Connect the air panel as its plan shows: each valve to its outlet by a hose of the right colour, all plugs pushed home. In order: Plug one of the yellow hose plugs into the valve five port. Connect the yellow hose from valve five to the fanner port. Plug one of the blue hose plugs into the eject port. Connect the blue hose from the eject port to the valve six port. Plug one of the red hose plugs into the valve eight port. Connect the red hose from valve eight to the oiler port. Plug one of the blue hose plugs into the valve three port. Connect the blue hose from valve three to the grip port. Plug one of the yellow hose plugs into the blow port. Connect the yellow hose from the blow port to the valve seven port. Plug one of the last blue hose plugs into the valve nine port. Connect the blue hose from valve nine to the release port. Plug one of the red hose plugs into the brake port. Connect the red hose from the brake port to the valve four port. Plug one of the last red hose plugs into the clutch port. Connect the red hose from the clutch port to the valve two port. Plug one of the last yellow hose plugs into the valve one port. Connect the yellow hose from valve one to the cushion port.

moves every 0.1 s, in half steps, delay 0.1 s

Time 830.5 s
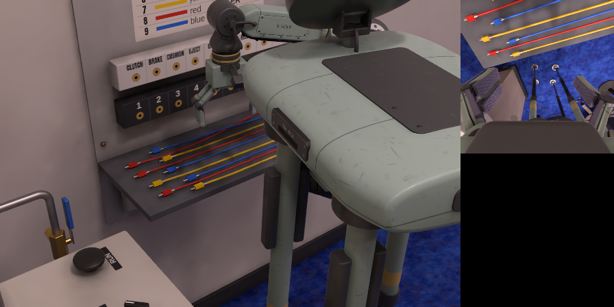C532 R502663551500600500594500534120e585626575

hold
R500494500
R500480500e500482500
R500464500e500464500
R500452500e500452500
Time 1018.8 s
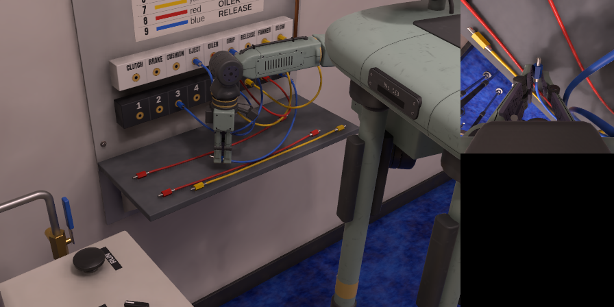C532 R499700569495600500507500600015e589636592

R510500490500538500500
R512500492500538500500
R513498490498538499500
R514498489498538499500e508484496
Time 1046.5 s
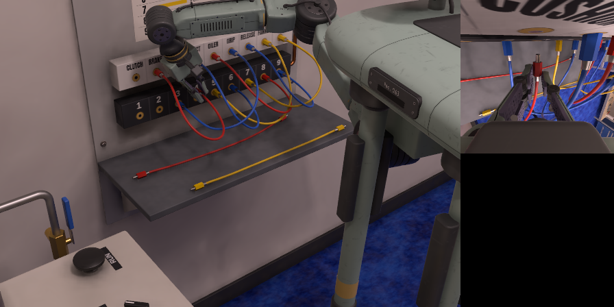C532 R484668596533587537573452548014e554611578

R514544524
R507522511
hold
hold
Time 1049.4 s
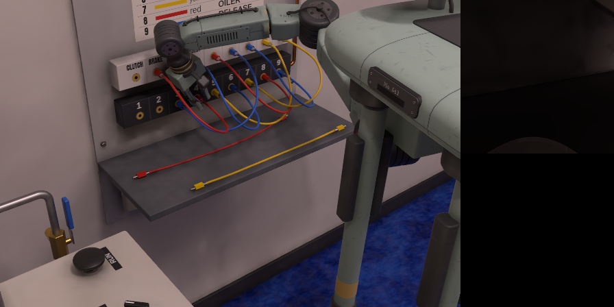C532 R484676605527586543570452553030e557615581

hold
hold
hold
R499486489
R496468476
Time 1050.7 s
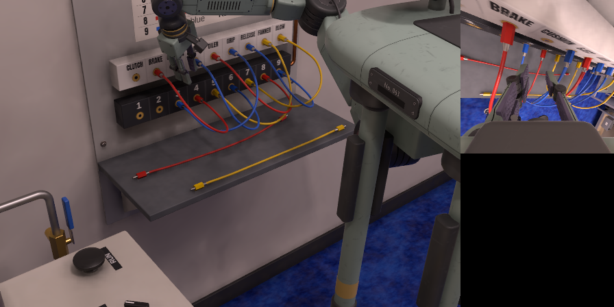C532 R476646588512590541555459573031e557605576

R459456446487464503500
R448472440487462503500
R444498442487464503500
R444516442486464501500e464518494
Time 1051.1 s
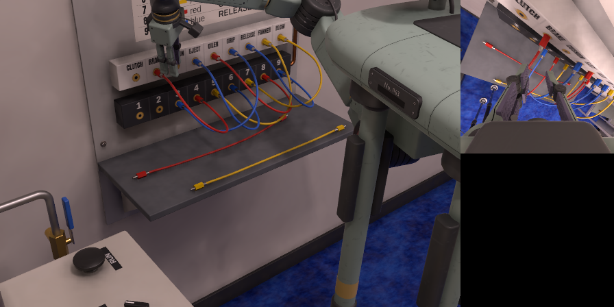C532 R467638577500594535534467588031e553605574

R447536444486464501500e467524499
R452550451487464500500e471532504
R458562460487464500500e474542510
R463570467487464497500e480546512
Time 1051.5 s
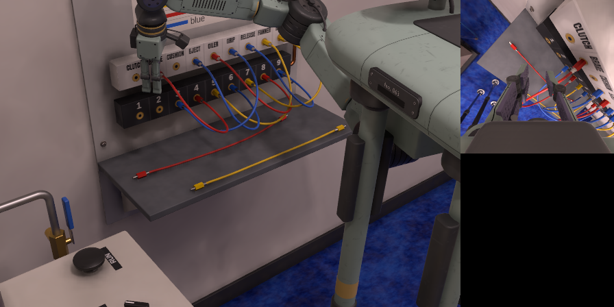C532 R456647565492597525510476597031e546610573

R471578476487464497500
R477582481487464497500
R483586489487464497500e493550518
R487586494488464496500e499542514
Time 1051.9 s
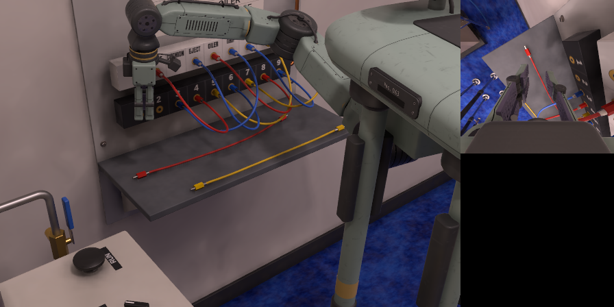C532 R451663560490599513484486598031e542621576

R493586499489464494500e499546514
R497590503488464493500e496556515
R499588507488466493500e497556513
R501582508489468494500e495550509
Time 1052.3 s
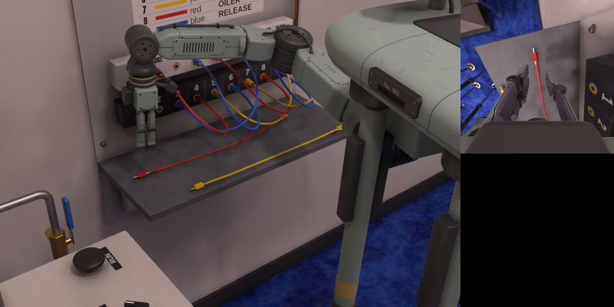C532 R449682561493600502459495591031e541631579

R502566504494478495500
R500546500497488497500
R500522500500494500500
hold
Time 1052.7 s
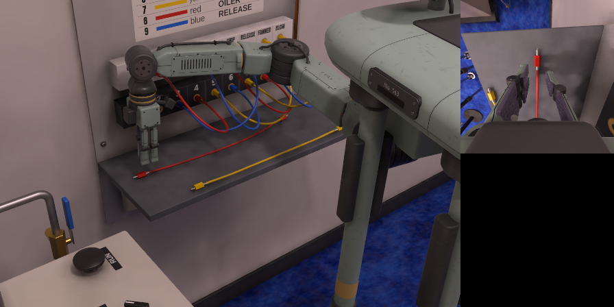C532 R449694561496600497446500584031e540639581

hold
R500500500
R498504499500500500489
R497518497
R496536499500502497500
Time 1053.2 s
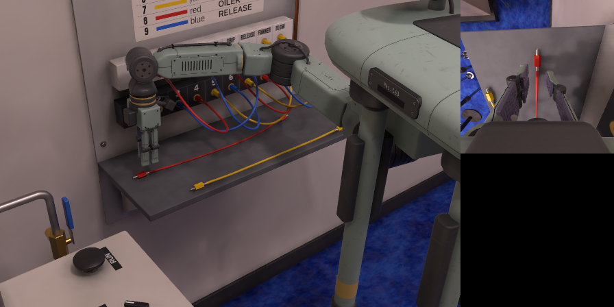C532 R449694561496600498445500584030e540640581

R496544499
R497544500
R498534499
R500524500
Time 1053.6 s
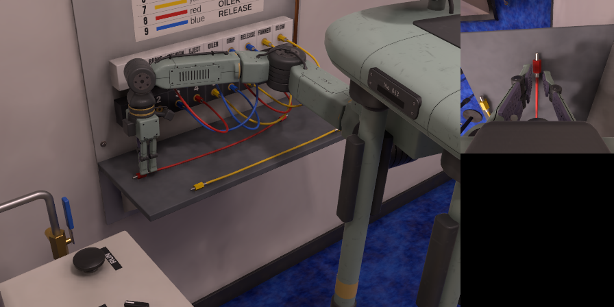C532 R448702561497600497446501584020e539645580

R500514500e500496500
Re500494500
hold
hold
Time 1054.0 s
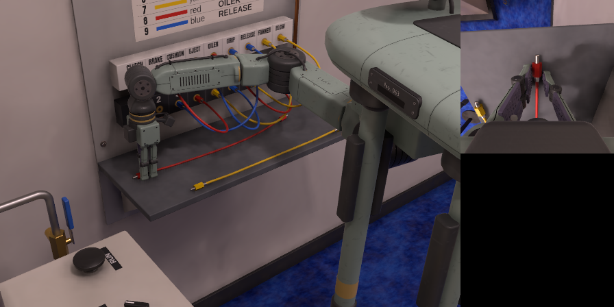C532 R448706561497600498446501584020e539645581

R500502500500500500481
hold
hold
hold
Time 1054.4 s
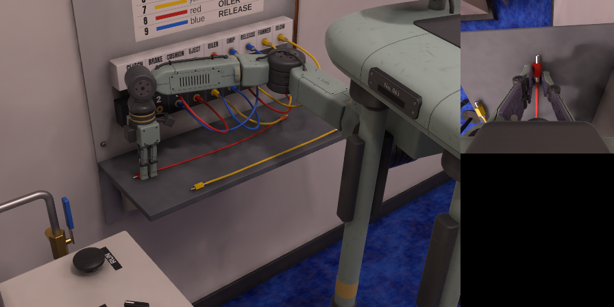C532 R449706561497600497446501584016e539645580

hold
hold
hold
hold
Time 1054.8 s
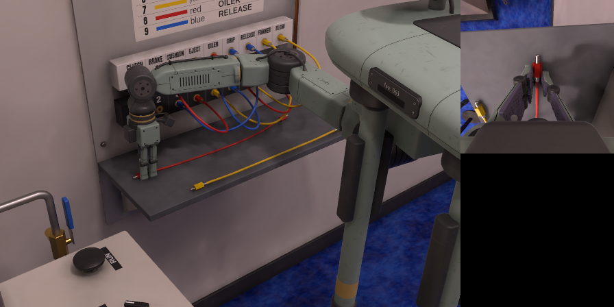C532 R449706561497600497446501584014e539646581

R500490500
R497478497
R485474490
R470478480
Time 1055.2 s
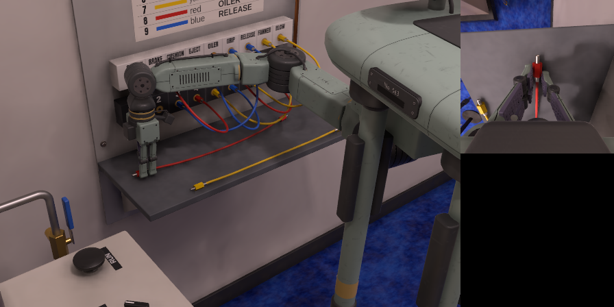C532 R448703561497600497446501584014e539645580

R453484469
R445484463
R458470463502504501500e460480467
R483454468502510501500e484468482
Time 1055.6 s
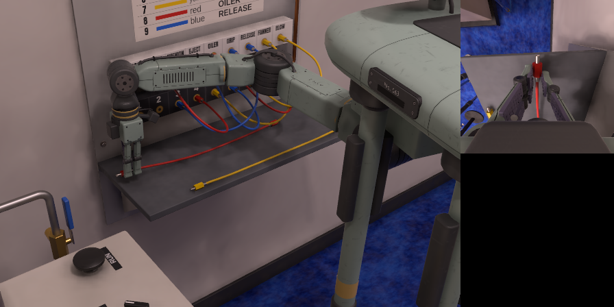C532 R438699554498600497446501584014e530644574

R508444462502518501500
R524448458500526500500
R534452453499532502500
R536456452497536500500
